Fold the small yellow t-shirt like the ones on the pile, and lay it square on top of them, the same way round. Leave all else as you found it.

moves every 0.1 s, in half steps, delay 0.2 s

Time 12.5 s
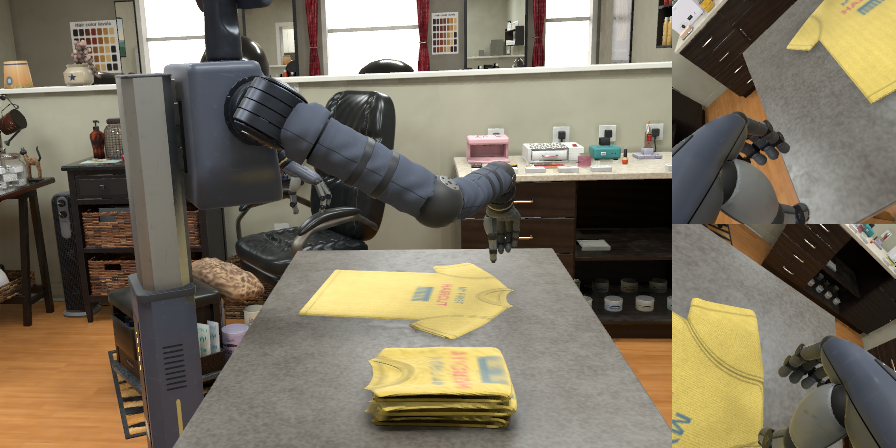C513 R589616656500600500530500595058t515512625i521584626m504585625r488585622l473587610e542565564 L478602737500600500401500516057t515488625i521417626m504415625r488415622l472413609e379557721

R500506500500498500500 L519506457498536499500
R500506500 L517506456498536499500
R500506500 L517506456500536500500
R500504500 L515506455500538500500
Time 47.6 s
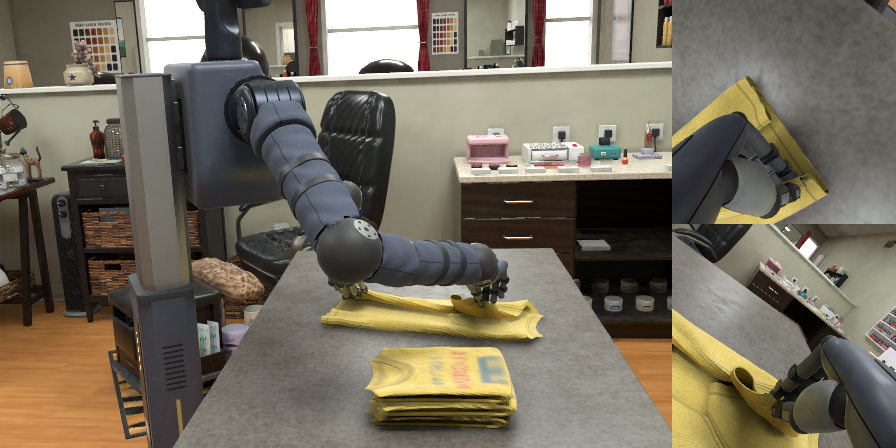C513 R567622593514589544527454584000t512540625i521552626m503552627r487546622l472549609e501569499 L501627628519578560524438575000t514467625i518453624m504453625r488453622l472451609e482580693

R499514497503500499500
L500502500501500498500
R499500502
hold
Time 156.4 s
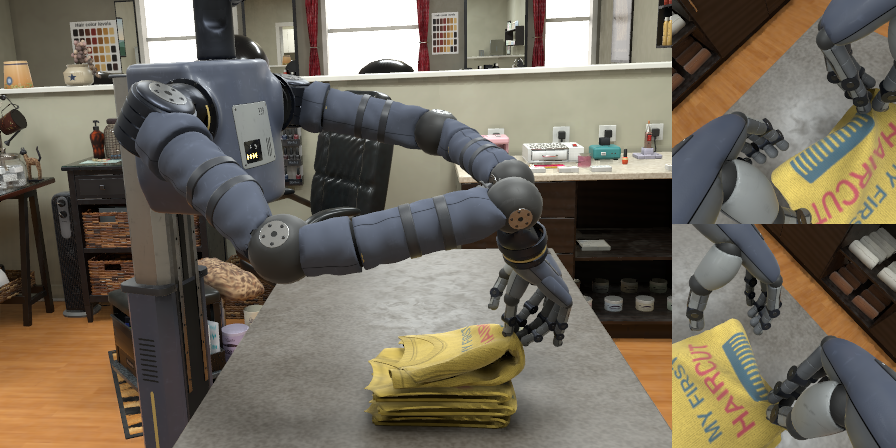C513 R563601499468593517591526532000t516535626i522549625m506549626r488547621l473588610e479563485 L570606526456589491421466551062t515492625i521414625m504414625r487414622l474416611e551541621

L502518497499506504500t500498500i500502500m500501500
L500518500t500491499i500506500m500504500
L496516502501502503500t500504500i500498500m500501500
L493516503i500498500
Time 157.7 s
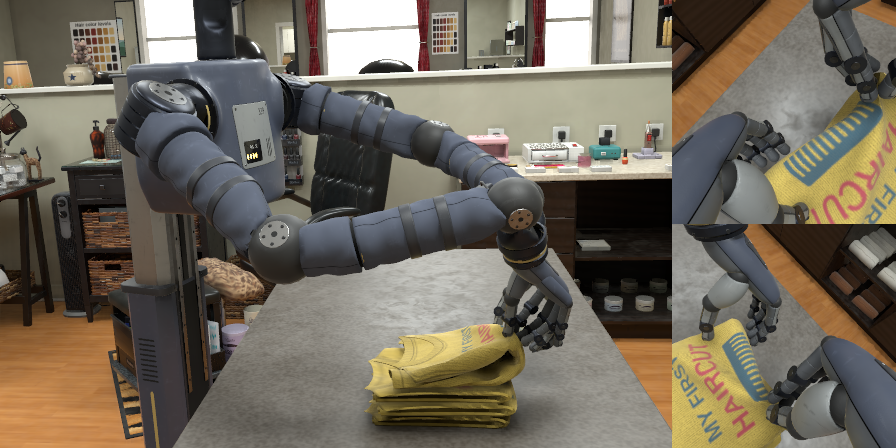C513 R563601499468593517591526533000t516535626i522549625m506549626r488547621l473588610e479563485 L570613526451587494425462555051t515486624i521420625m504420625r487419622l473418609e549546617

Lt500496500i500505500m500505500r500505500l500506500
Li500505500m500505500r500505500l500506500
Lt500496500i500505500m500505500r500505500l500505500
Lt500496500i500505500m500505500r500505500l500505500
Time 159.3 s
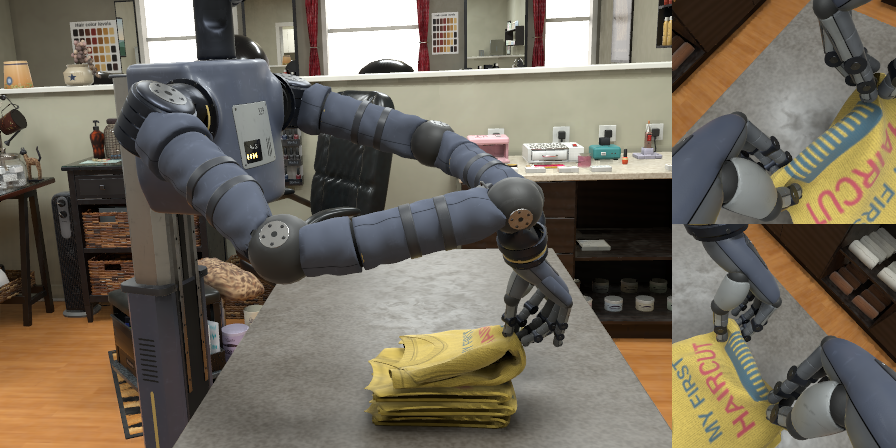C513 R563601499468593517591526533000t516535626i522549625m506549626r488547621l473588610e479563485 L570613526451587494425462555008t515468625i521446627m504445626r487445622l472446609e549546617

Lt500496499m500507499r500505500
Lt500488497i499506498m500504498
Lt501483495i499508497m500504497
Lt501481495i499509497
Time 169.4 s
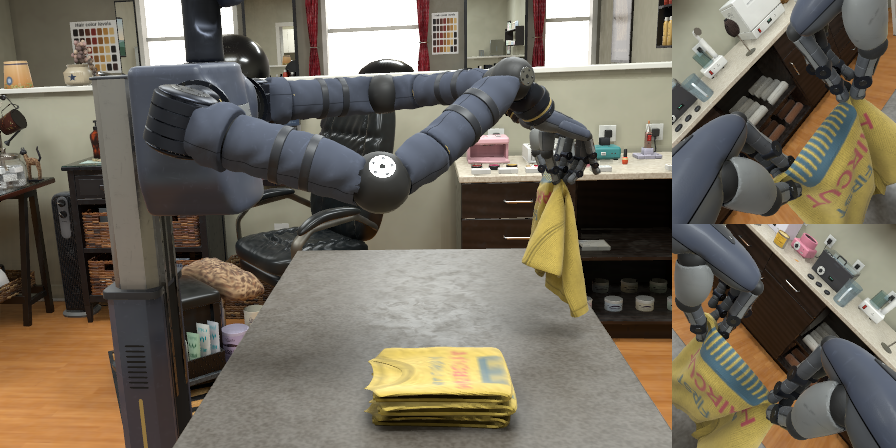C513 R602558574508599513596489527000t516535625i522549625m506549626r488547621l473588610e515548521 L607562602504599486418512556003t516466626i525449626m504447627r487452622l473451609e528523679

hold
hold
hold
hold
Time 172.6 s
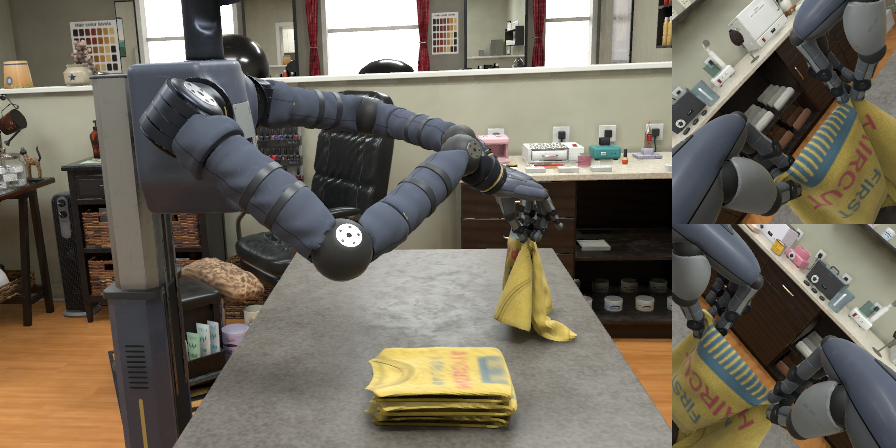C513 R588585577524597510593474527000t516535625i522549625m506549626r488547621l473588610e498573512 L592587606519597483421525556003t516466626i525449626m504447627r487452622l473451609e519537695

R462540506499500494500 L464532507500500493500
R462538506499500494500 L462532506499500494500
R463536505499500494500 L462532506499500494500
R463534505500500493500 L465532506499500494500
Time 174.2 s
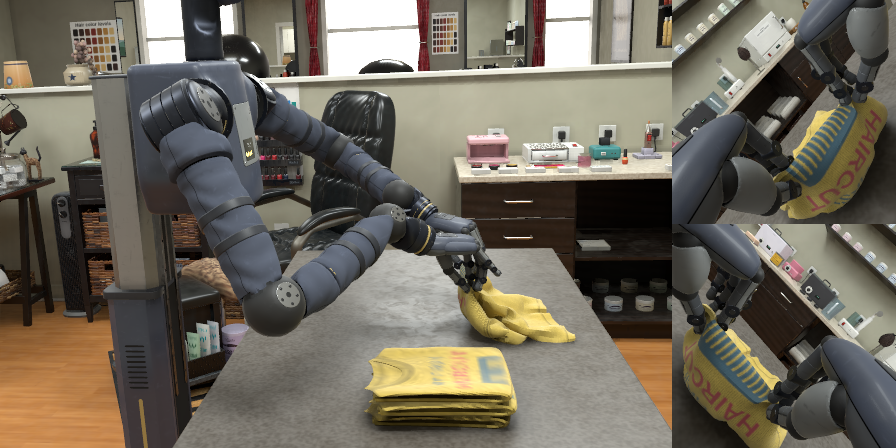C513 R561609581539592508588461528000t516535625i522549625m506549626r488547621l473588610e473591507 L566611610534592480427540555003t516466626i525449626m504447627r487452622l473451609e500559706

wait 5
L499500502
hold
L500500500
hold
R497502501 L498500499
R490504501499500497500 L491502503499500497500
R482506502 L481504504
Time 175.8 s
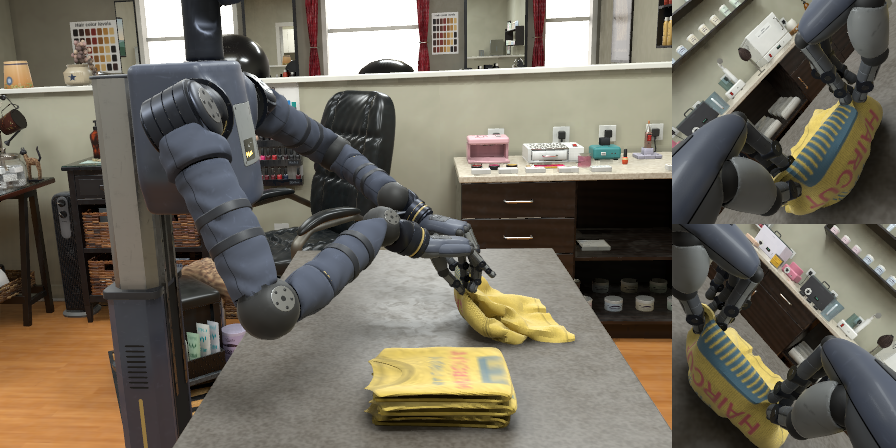C513 R558611582540591508587459528000t516535625i522549625m506549626r488547621l473588610e470592507 L563612611536591480427540555003t516466626i525449626m504447627r487452622l473451609e497560707

R466516504499500494500e472510496 L465516506499500494500
R463516505499500494500e470508495 L465516506499500494500
R465520506499500494500 L465518506499500494500
R468522505 L466518504499500494500
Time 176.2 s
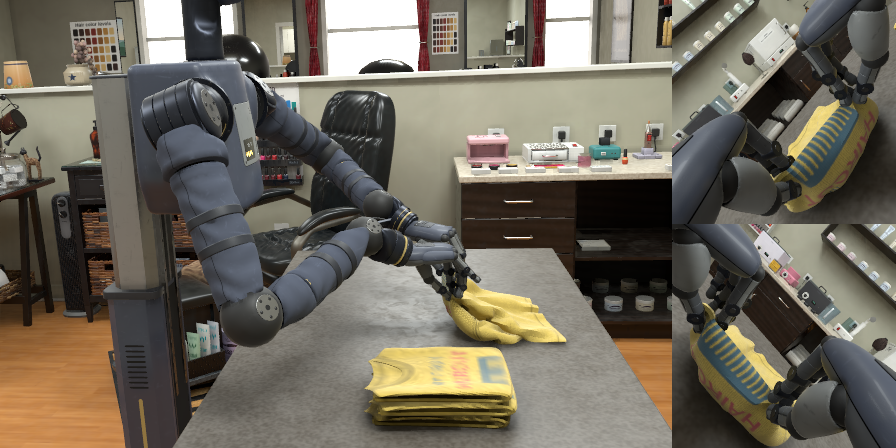C513 R552614583544589507585456528000t516535625i522549625m506549626r488547621l473588610e463595507 L556615612539590479428544554003t516466626i525449626m504447627r487452622l473451609e492563709

R468522505499500497500 L468518505
R468520505499500494500 L471518505501500496500
R471522505 L473520504499500494500
R475522502499500497500 L473522504
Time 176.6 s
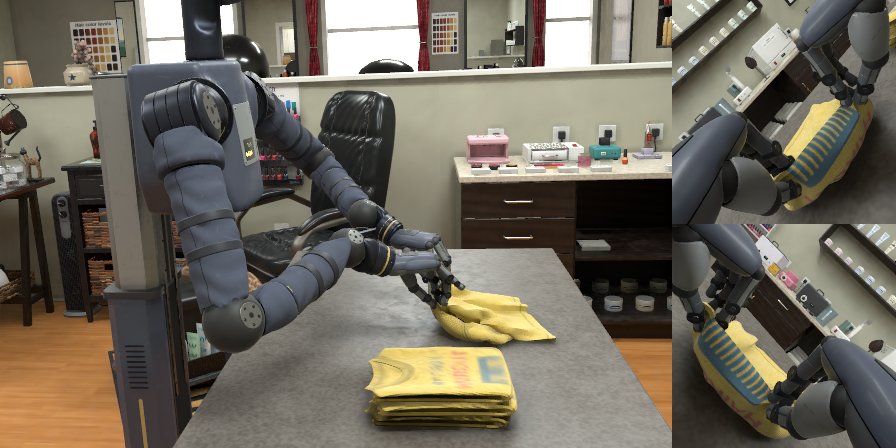C513 R545618584547588506584453529000t516535625i522549625m506549626r488547621l473588610e456597507 L549619613542588479430547554002t516466626i525449626m504447627r487452622l473451609e486566711

R476522504499500497500 L475524502499502497500
R476524504499500497500 L477522502499502497500
R478522505499500497500 L479520503499500497500
R482518502499500497500 L482516502499500497500
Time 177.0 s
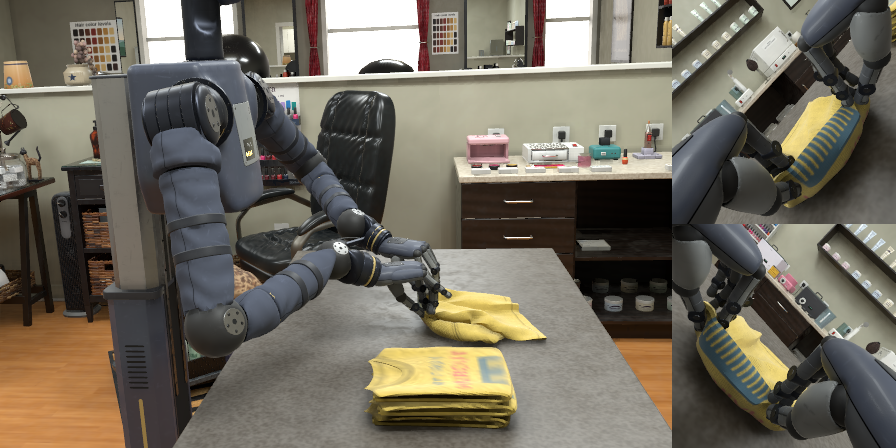C513 R539622585549587506582451529000t516535625i522549625m506549626r488547621l473588610e449598508 L543623614545587479432549554002t515466626i525449626m504447627r487452622l473451609e480569711

R489512502 L487510501
L496504499
hold
hold
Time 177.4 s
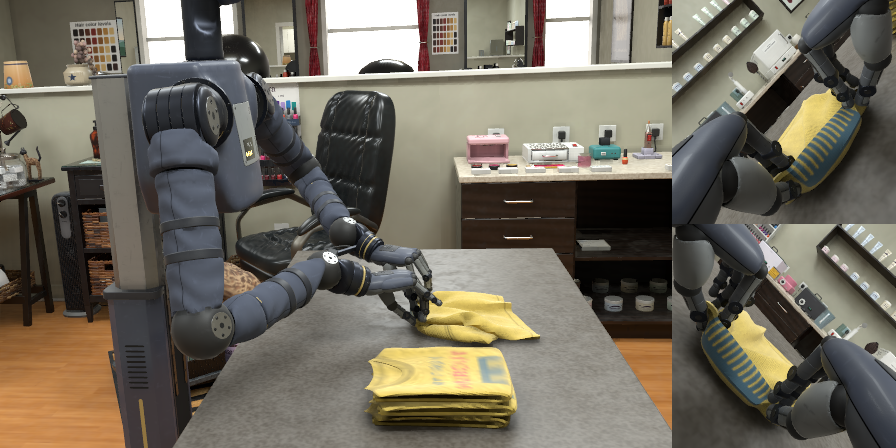C513 R535626586551586506582450529000t516535625i522549625m506549626r488547621l473588610e445599509 L540626615546586478432550554002t515465626i525449626m504447627r487452622l473451609e477571711

R500498500t502529488i497485493 L500498500t503469487m501510495
R498494499t501517493i499497498m498501498r499509502l500502499 L499494502t501482493i496507497m500500498r499492501l497492502
R498494499t499493499i500518502m498517500r498525503l500501500 L499494502t500506499i497486501m500485500r498476502l497476503
R500494500t499476499i500529501m499532499r499534501l501496500 L500494500t500524499i498470500m500475499r499471500l499469501
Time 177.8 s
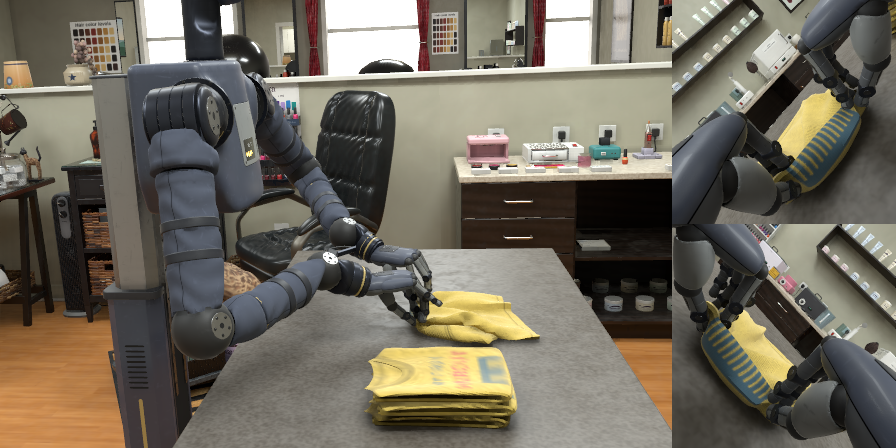C513 R535626586551586506582450529000t516535625i522549625m506549626r488547621l473588610e445599509 L540627615546586478432550554002t515465626i525449626m504447627r487452622l473451609e477571711

R500494500t499470501i499530500m500528500r499523500l500500499 L500494500t500527499i499470498m500478499r500474499l501477499
R500492500t500480500m500515499r500510499l500499500 L500494500i499481498m500485499r502487498l502490498
R500494500t500493500i499508499m500507500r501506498l500502499 L498494499t500507500i499492499m500492499r502493499l502493498
R500494500m500503500l500501500 L498494499i499498500r501497499
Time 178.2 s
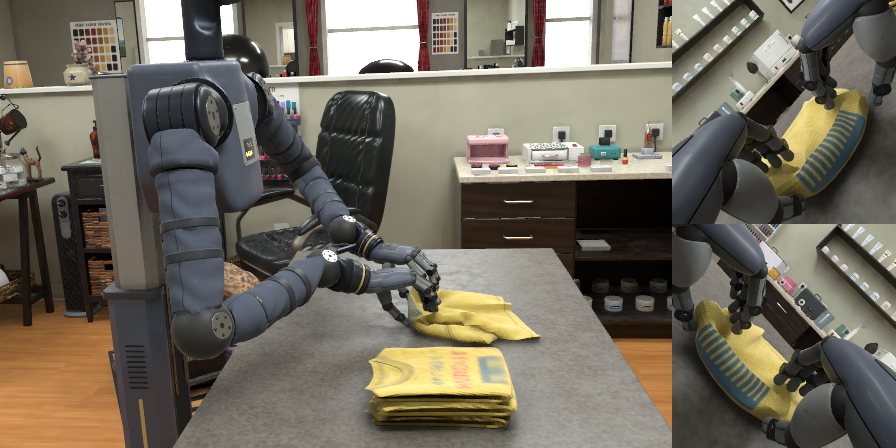C513 R535625586551586506582450529046t515516625i522576627m504578626r486579623l473585610e445599509 L540625615546586478432550554046t515484625i522423626m504424626r486422623l470420611e477570712

Lm500498500
R500498500 Lt500499500
hold
hold
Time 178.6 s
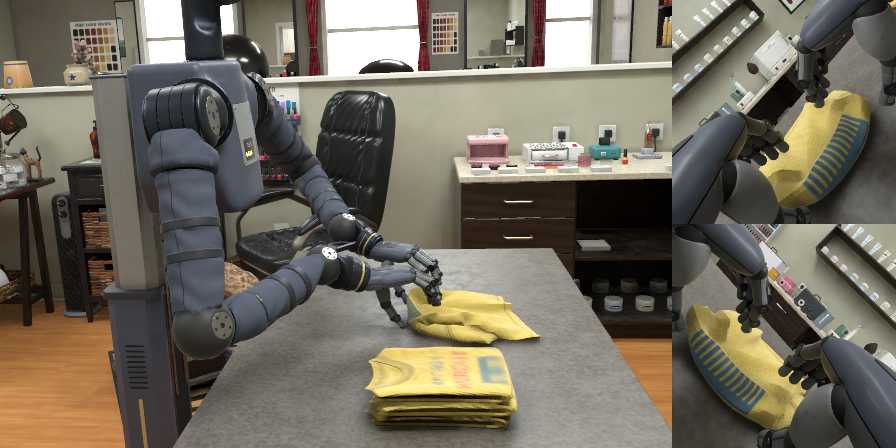C513 R535624586551586506582450529060t515509625i521584626m504584626r487584621l472587609e445599508 L539624615546586478433550554061t515491625i521416625m504416625r487415622l472414609e477570712

R500486500e512496493 L496486502501498503500
R498472499501498503500 L495472504501498506500
R497462498500498507500 L495462504501498506500
R497458498502498508500 L498458503501498506500e518472512
R498456499502498508500 L499456504502498508500
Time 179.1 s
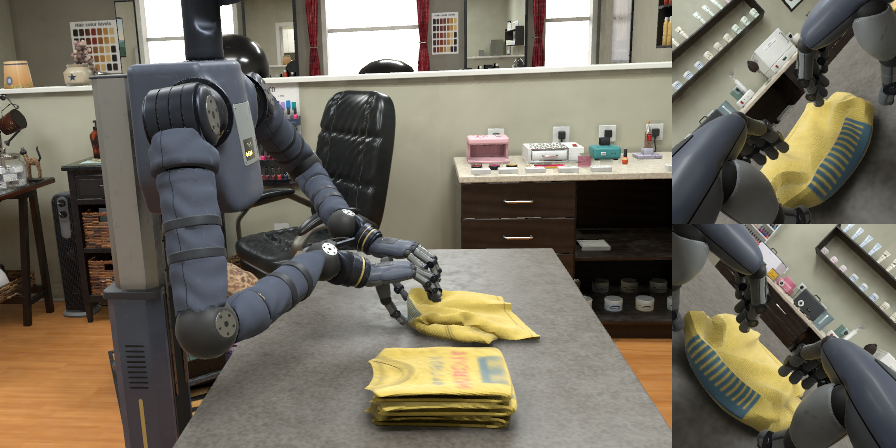C513 R535621586550586506582450529060t515509625i521584626m504584626r487585621l472587609e447598507 L539621615545587479431549554060t515491624i521416625m504415625r487415622l472413609e478568713

R501458498501498510500 L504456505501498510500
R508456498501496513500 L508456503501496513500
R516458498502496516500 L514458504502496516500
R526460493502496516500 L523458505502496516500
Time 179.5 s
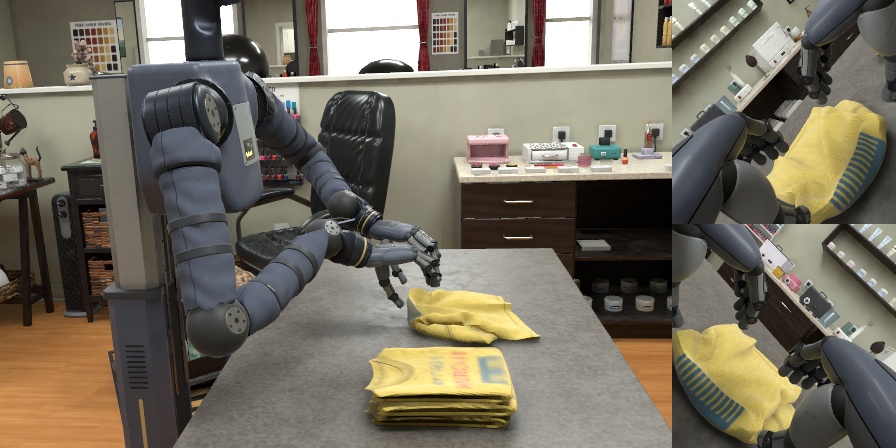C513 R534612585544589507584456530060t515509625i521584626m504584626r487585621l472587609e452597506 L539613616540589480428544553060t515491624i521416625m504415625r487415622l472413609e482562715

R533462490502494516500 L530460505502494516500
R541464489502494516500 L536462504502494516500
R545466489501496517500 L538466504502496516500
R549470491502496516500e562470497 L540470505502496516500
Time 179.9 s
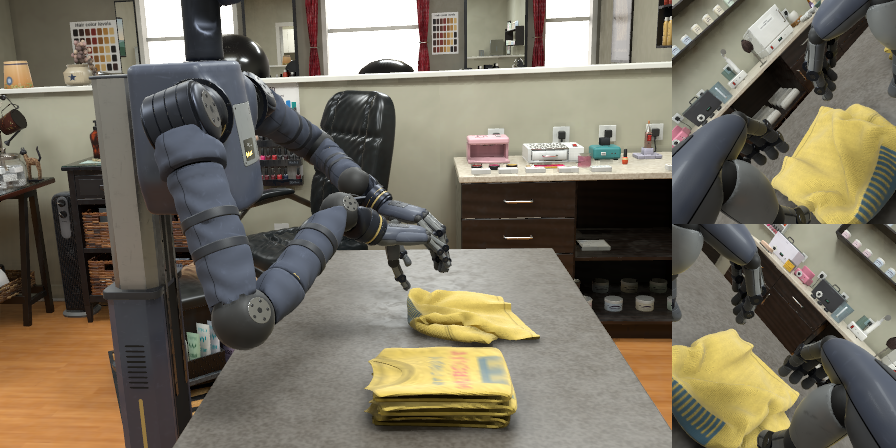C513 R539604584534594510588465533060t515509625i521584626m504584626r487585621l472587609e463594505 L543604617531594482421535550060t515491624i521416625m504416625r487415622l472413609e487556716

R549474491503496514500 L543472504501496513500
R546478492502496511500 L541476503501496513500
R539480492502496508500 L537480502501496510500
R522488495501498506500 L522488503
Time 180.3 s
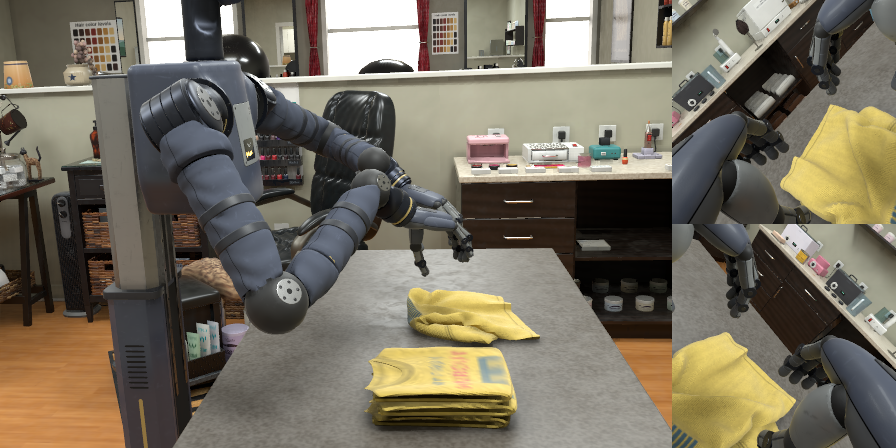C513 R548598582522597512590475535060t515509625i521584626m504584626r487585621l472587609e475588504 L551597618521597484416526548060t515491624i521416625m504416625r487415622l472413609e494551714

hold
L499500502500500500500
R498500499
hold
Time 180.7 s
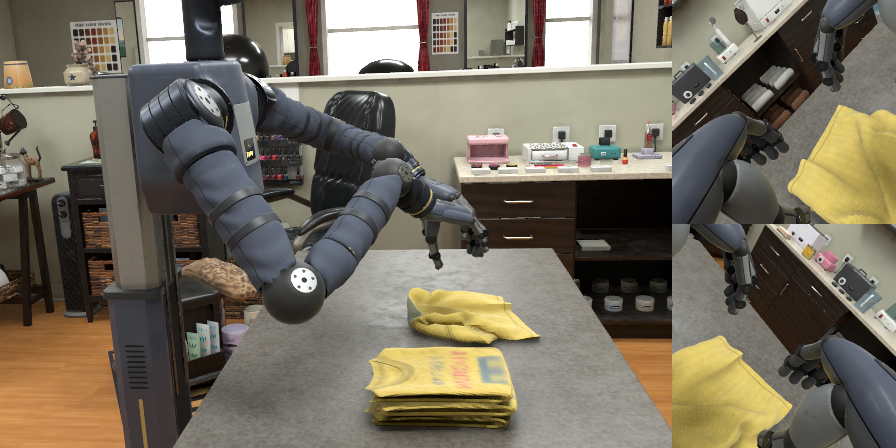C513 R554595581518598513591479537060t515509625i521584626m504584626r487585621l472587609e480585505 L556595619516598485414522547060t515491624i521416625m504416625r487415622l472413609e497549713

R501500498
hold
R511502498499502502500t500508500i500493500m500491500r500491500l500492500 L507502500501498503500t500492500i500508500m500508500r500508500l500508500
R529506493498504503500t500511500i500489500m500488500r500488500l500488500 L520506499501492506500t500488500i500512500m500512500r500512500l500512500
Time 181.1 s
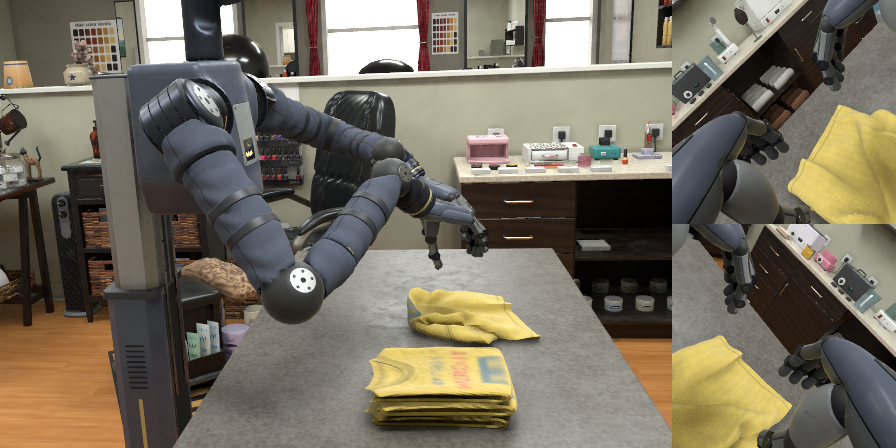C513 R554595581518598513591478537060t515509625i521584626m504584626r487585621l472587609e480585505 L556595619516598485414522547060t515491624i521416625m504416625r487415622l472413609e497549713

R544510488497504508500t500511500i500489500m500488500r500488500l500490500 L533510498503486507500t500489500i500512500m500512500r500512500l500511500e525502480
R551514488498506511500t500504500r500495500l500497500 L540514500502484508500t500498500i500501500m500501500r500506500l500505500
R555516488498508511500t500504500i500496500r500497500l500496500 L543518500503482509500t501490498i500505499m500502499r500503500l500503500
R557520490496508509500t500502499i500497499m500499499 L542520501502480511500t500499500i500501500m500501500
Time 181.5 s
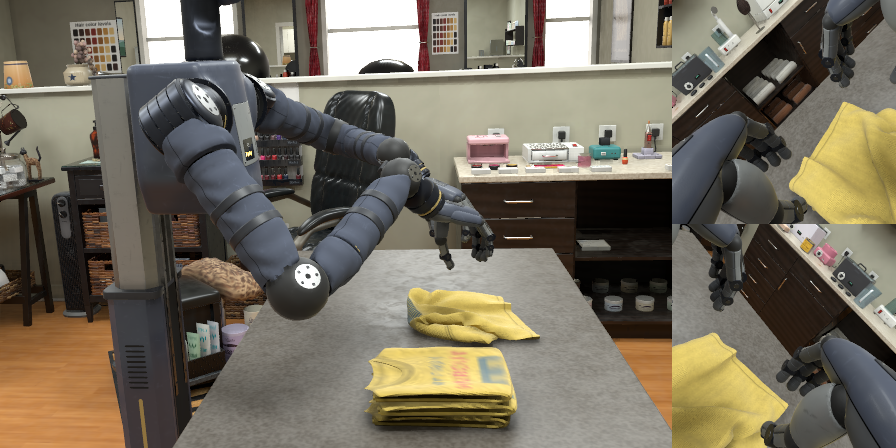C513 R559596580515598511592482535039t515519625i521574626m504573626r487573621l472576610e483584506 L559596619514598487411518543038t515480625i521427625m504427625r487426622l472425609e500550710

R557522490496508509500t500508498i500495499m500498499 L543522500502480511500t500493498i500506499m500504499r500501500
R555524488498510511500t500502500i500499500m500501500 L543524500502478511500t499501500i500501500m500502500
R551528488498510511500i500501500m500501500 L540528500502478511500t500495499i500503500
R547532490498508511500 L538532501504478512500t500502501i500499501
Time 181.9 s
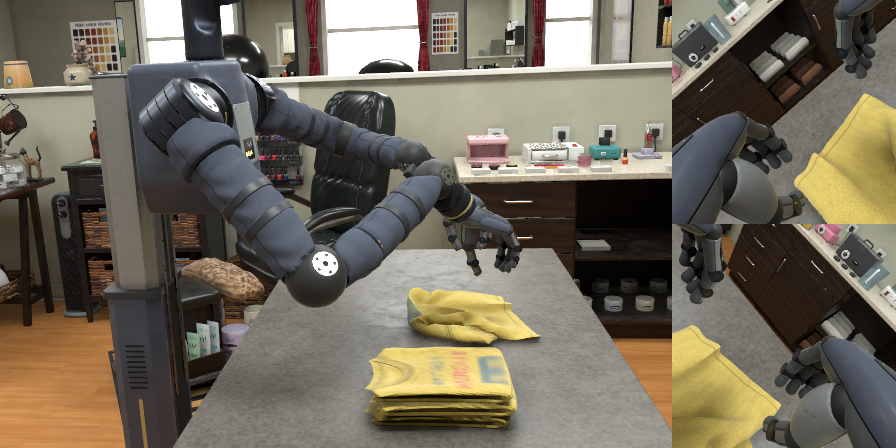C513 R570601577508599509595490530030t515524624i521569625m504569625r487570621l472572610e490580511 L568601619508599490405510530031t515475624i521430625m504429625r487429622l472428609e505552704

R542534491497508512500t500499500i500501500 L535534501504476512500t500497500i500502500m500501500
R536534493497510512500 L532534502504476512500t500503501i500498500
R530534494496510509500 L528536501502478511500
R524536496497508508500 L522536500503482509500
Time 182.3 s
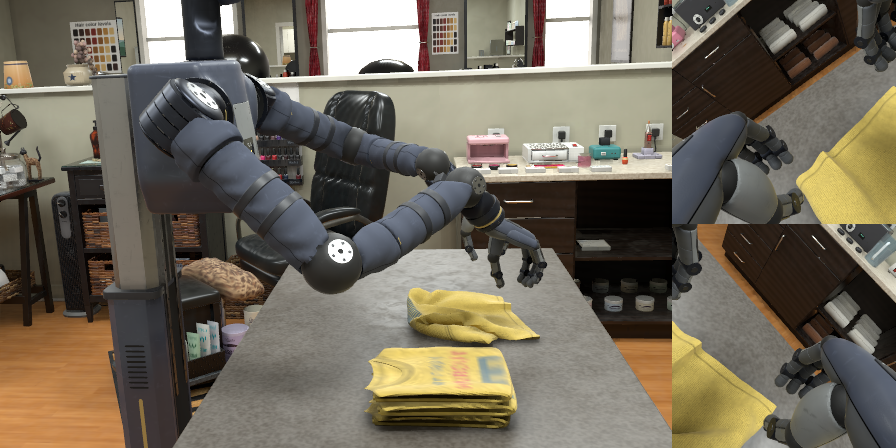C513 R579606575500600507597498525031t515524625i521569625m504570625r487570621l472572610e496577517 L575606619501600492401502516028t515474624i521431625m504430625r487429622l472428609e510556696

R519538500497504505500 L514538500503488507500
R513542499498502503500 L513542502e507510483
R511542498 L512544500
R508542498 L511540502
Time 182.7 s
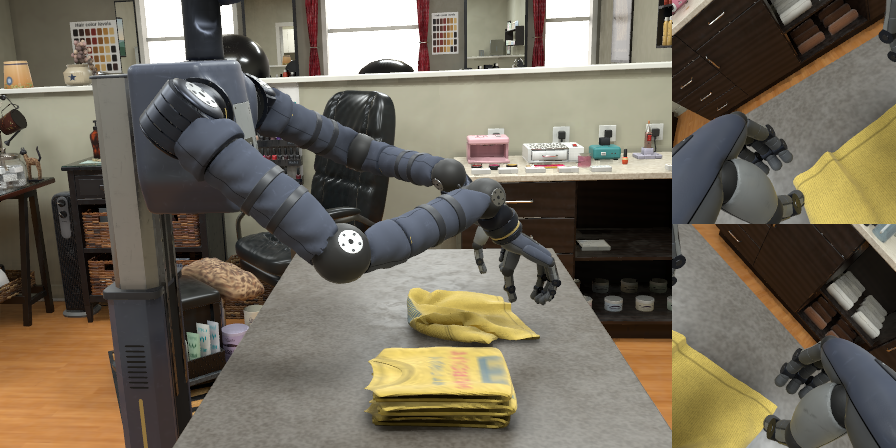C513 R585614574493600505598506519031t515524624i521570625m504570625r487570621l472572610e499575523 L581614619493600494400494501030t515476624i521430625m504431625r487429622l472428609e513559689

R506540502 L506540502
R504538505 L504538501
R502528504 L503528499
hold
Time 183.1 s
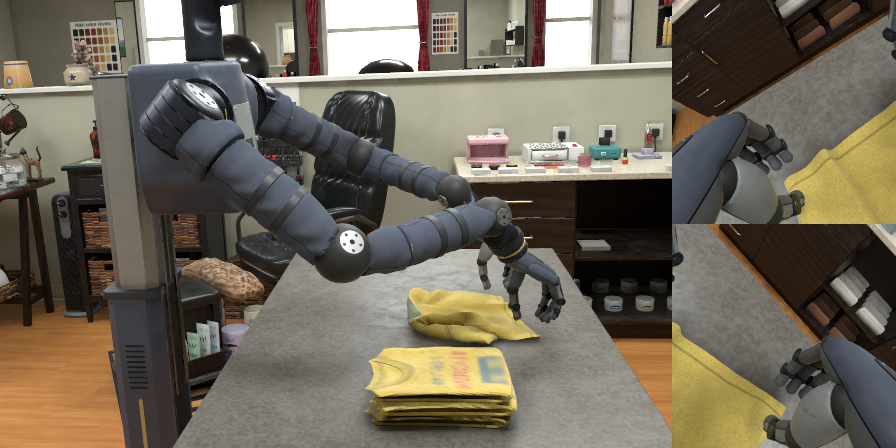C513 R588624574492600504598507518031t515524624i521570625m504570625r487570621l472572610e499576525 L583624620493600494400493500030t515476624i521430625m504431625r487429622l472428609e513562687

hold
hold
hold
hold
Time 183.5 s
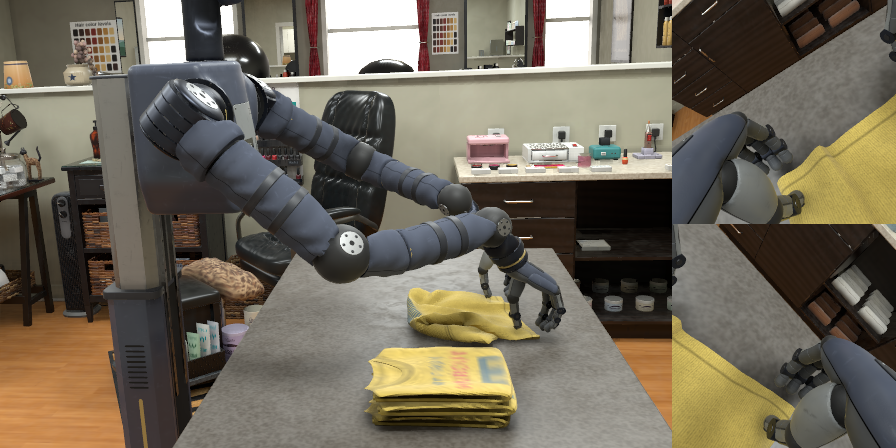C513 R588628575492600504598507518031t515524624i521570625m504570625r487570621l472572610e499577527 L584628620493600494400493500030t515476624i521430625m504431625r487429622l472428609e513563686

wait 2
R502506501 L499504497
R502512501 L499510497
R502514504 L498516499
R502514504 L500516500
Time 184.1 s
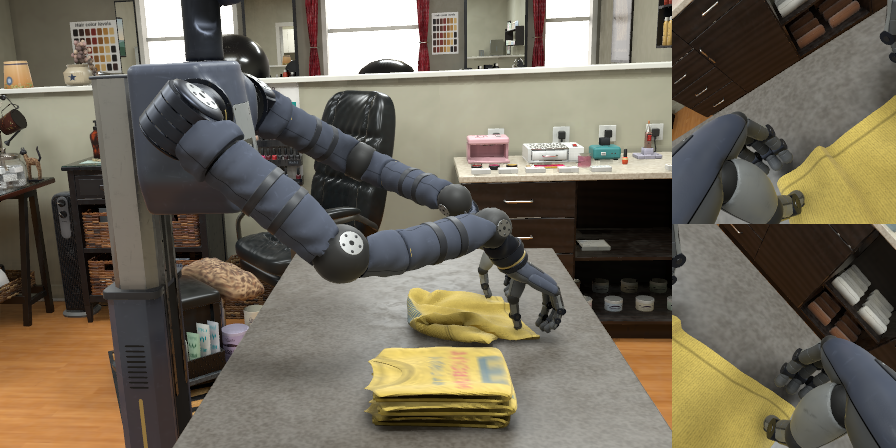C513 R588629575492600504598507518031t515524624i521570625m504570625r487570621l472572610e499577527 L584628620493600494400493500030t515476624i521430625m504431625r487429622l472428609e513563686

R502512504 L499514497
R501512503 L500512500
R499508502 L500508500
hold
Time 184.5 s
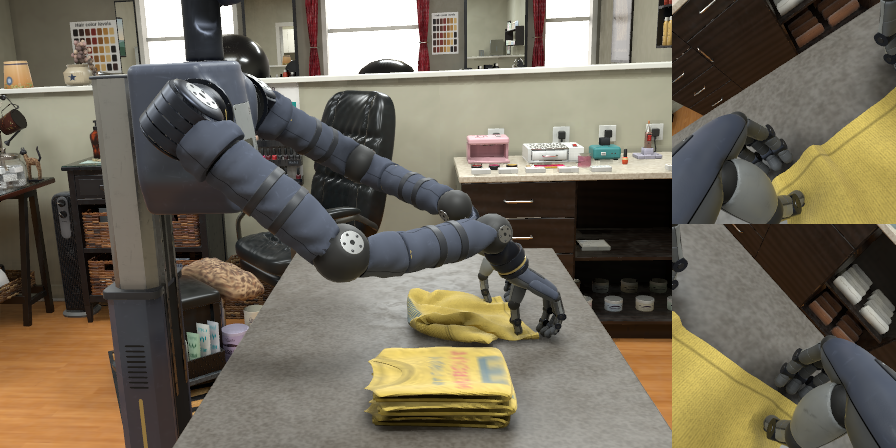C513 R589631575492600504598507518031t515524624i521570625m504570625r487570621l472572610e499577529 L584631619493600494400493500030t515476624i521430625m504431625r487429622l472428609e513565685

Rm500500501 Lm500499501
hold
Lt499500500
R500504500t500504500i500496500m500496500r500496500l500496500 Lt499496500i500504500m500503500r500504500l500504500
Rt500505500m500495500l500495500 Lt500495500m500505500r500505500l500505500
Ri500495500m500495500r500496500l500495500 Li500504500r500505500l500505500
Rt500504500i500495500m500496500r500496500l500494500 Lt500495500i500505500m500505500r500505500l500506500
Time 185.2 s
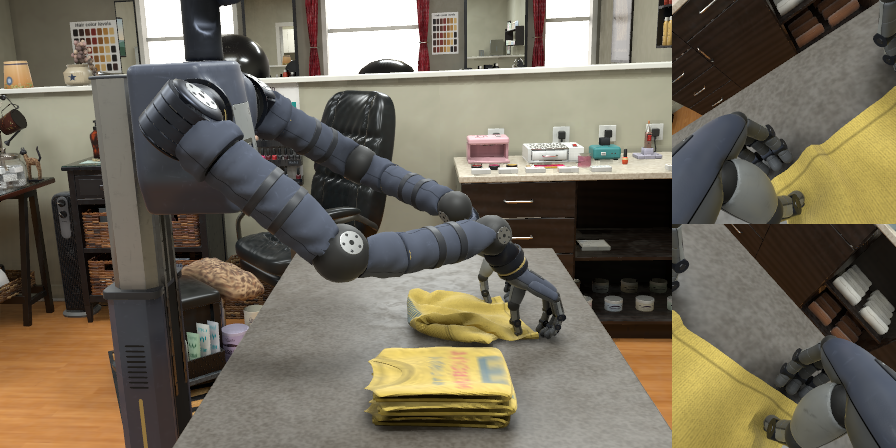C513 R589632576493600504598506518031t515524624i521570625m504570625r487570621l472572610e499577529 L584632619493600494400493500030t515476624i521430625m504431625r487430622l472428609e513565684

Rt500504500i500495500m500496500r500496500l500494500 Lt500495500m500505500r500505500l500506500
Rt500504500i500495500m500496500r500496500l501494500 Lt500495500i500505500m500505500r500505500l500506500
Rt500504500i500495500m500496501r500496500l501494500 Lt500494500i500505500m500505500r500505500l500506500
Rt500505500i500495500m500496501r500495500l500494500 Lt500493499i500505500m500505500r500505500l500506500
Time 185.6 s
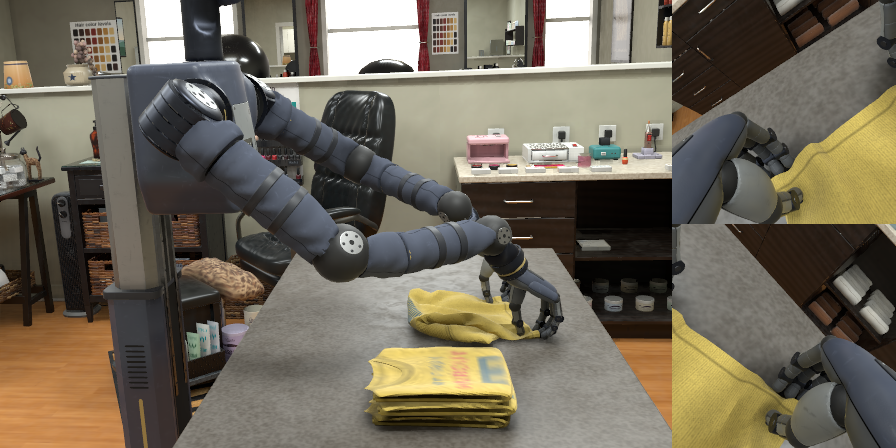C513 R589632576492600504598507518018t515530624i521562625m504563625r487563621l472563610e499577529 L584632619493600494400493500019t515472625i521437625m504438625r487437622l472437609e513565684

Rt500505500i500495500m500496500r500495500l500494500 Lt500493499i500505500m500505500r500505500l501506500
Rt500505500i500495500m500495500r500495500l500494500 Lt500493499i500505500m500505500r500505500l501506500
Rt500505500i500494500m500495500r500495500l500494499 Lt500494500i500506500m500505500r500506500l500506500
Rt500506499i500494499m500495500r500495500 Lt500499500i500506500m500506500r500506500l500505500
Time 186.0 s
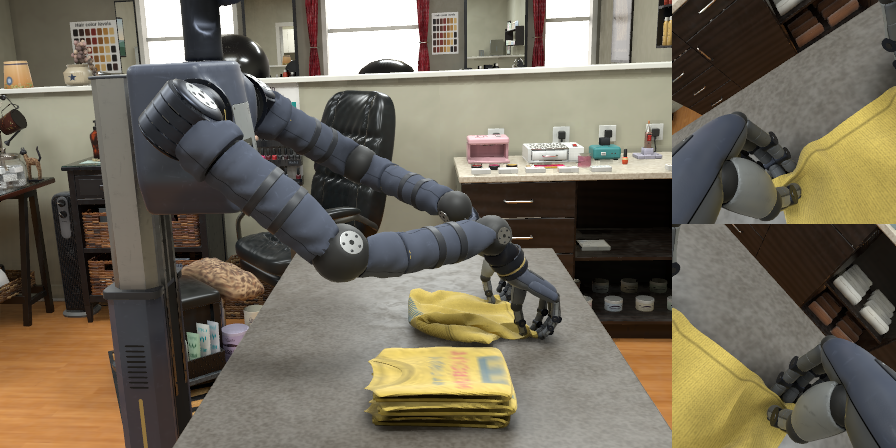C513 R589632576492600504598507518007t515535625i521556626m504557625r487558621l472555610e499577529 L584632619493600494400493500008t515467625i521443626m504444625r487444622l472444610e513565684

Rt500507500i500493499m500495500r500495500l500497500 Lt500499499i500507499m500506499r500506500
Rt500504499m500494499r500495500 Lt500494499i500504499m500502499
Rm500493499r500495500 Lt501488497i500505498m500501498
Rt500510497i499496499m500497499r500497500 Lt501484496i500506498m501502498
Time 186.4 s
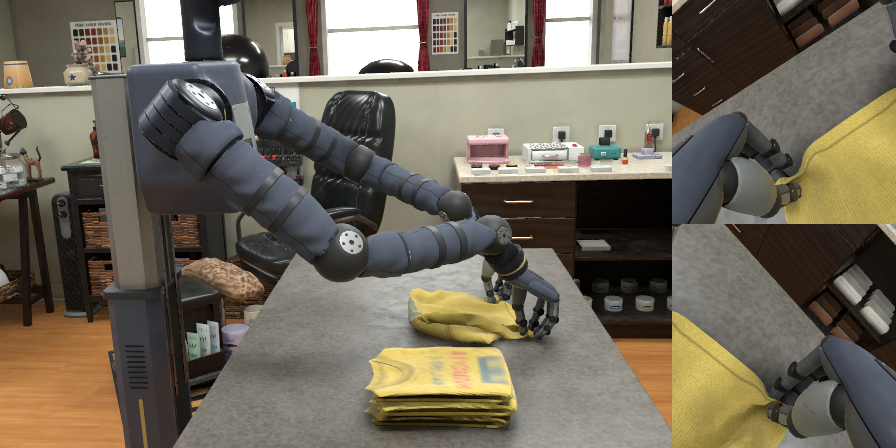C513 R589632576492600504598507518001t515536626i522552626m504553626r487551622l472550609e499577529 L584632619493600494400493500003t515467625i521448626m504450626r487451622l472451610e513565684

Rt501516496i499494498m501497498 Lt501483495m501504498
Rt501518495i499493498 Li499506498
hold
Rm500496498
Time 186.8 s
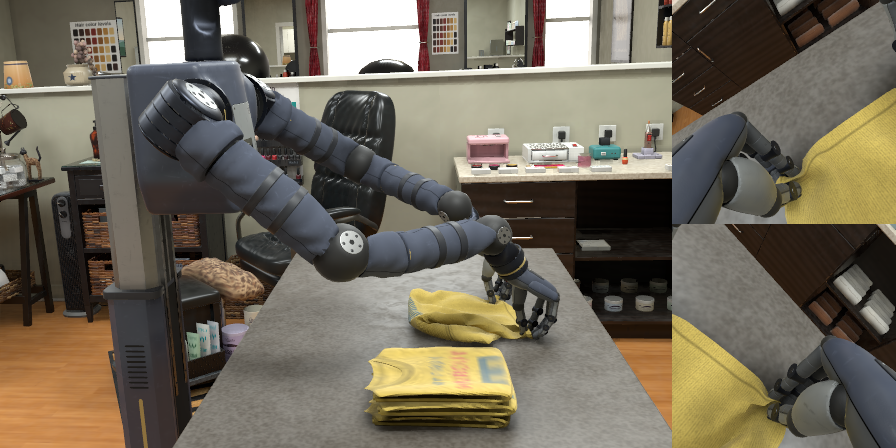C513 R589632576492600504598507518000t515536626i522551626m504551626r487547622l472549609e499577529 L584631619493600494400493500002t515466625i521449626m504449625r487453622l472451610e513565684

Rm500495498
Rt501522492i498490496m500494497 Lt501480493i499509496m500505498
Rt502529488i498486494m501492496 Lt502473490i499513495m500507497
R501500498t503530488 L500502500t503472489i499514494
R500492500501500498500i498486494 L500492500
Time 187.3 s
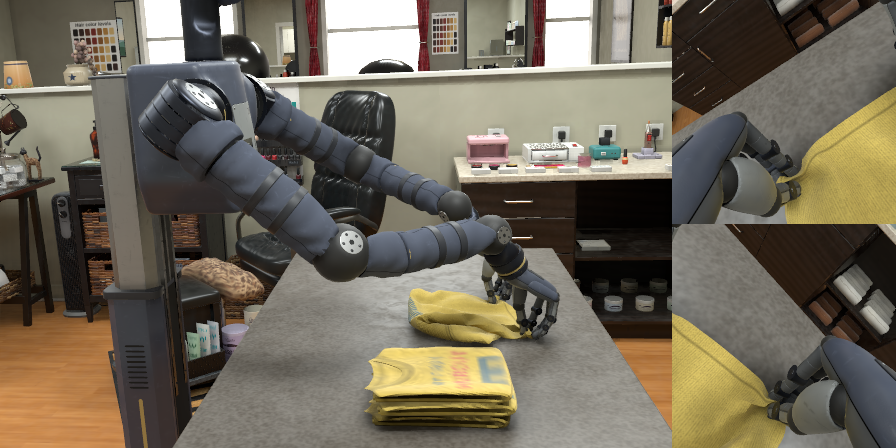C513 R589632576492600504598507518000t515537626i521550625m503552626r487547622l472549609e499577529 L584632619493600494400493500001t515465625i520448626m504449625r487453622l472451610e513565684

R500482500 L500482500499500497500
R498474499499498497500t501530488i494486494m500491495 L499474502
R497470498499498497500i493488495e502492482 L497470501499502497500t503473489
R496468499i496486494 L496468499501504498500
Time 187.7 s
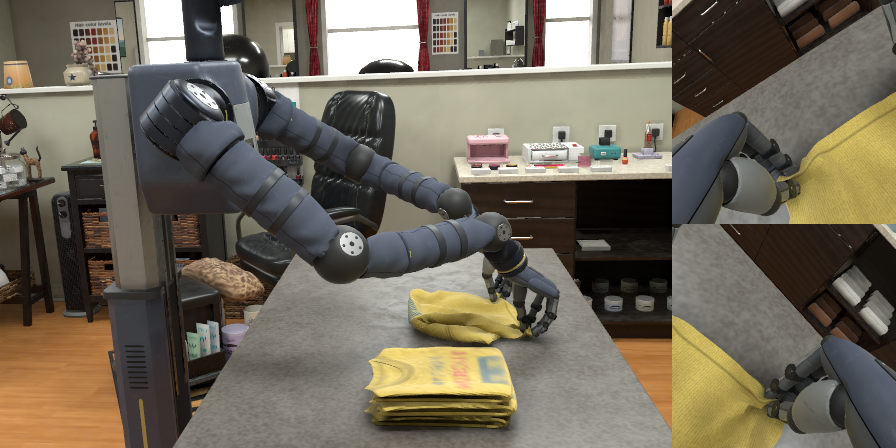C513 R589630576493600505598506518000t516538626i527549625m504552627r487547622l472549609e498578528 L584630619494600494400494500001t515464625i520447626m504449626r487453622l472451610e513564685

R496466499502498497500m502491496 L496468499499506497500
R495466497 L497468501499506497500e502482516
R492466497502500497500i493490495 L496466502499506497500e502480516
R490464501502500497500 L494466501499506497500e498484518
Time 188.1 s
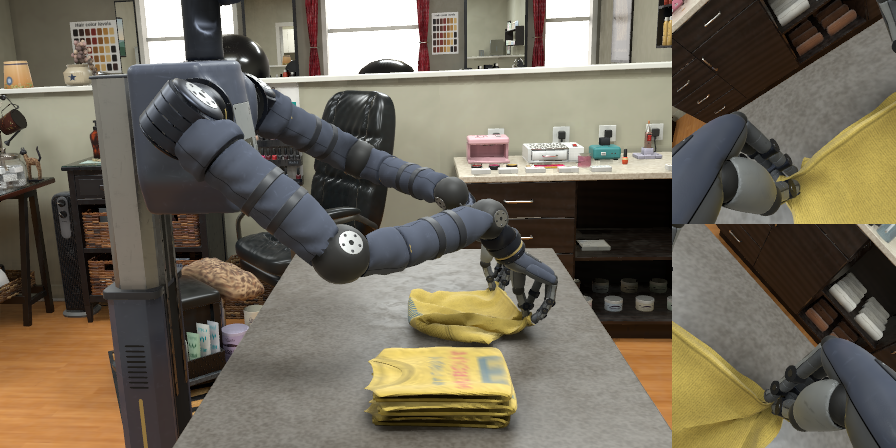C513 R588624576495600505598504519000t513542625i526547625m503553626r487547622l472549609e499577525 L583623619496600494400496503001t515464625i520447626m504449626r487453622l472451610e513562688

R488468500502500497500 L493468503498506496500e496488517
R487468498i499486494 L492470502498506496500e496488517
R486472500499498497500m501488494 L493474503499506497500
R487476501499498497500 L494476501499506497500
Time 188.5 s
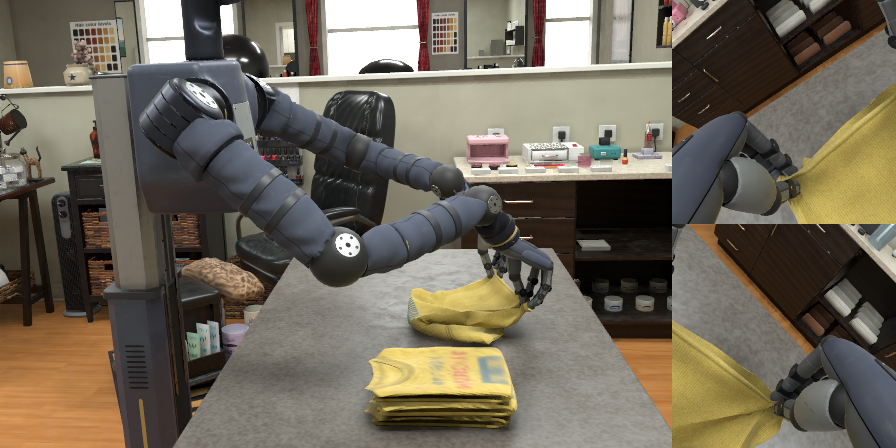C513 R586615575498600507598501519000t510543624i519551625m503554628r487547622l472549609e497577521 L582616620498600493400499508001t515464625i520447626m504449626r487453622l472451610e512559691

R490482501501500498500 L496480499499504497500
L497490501
hold
hold
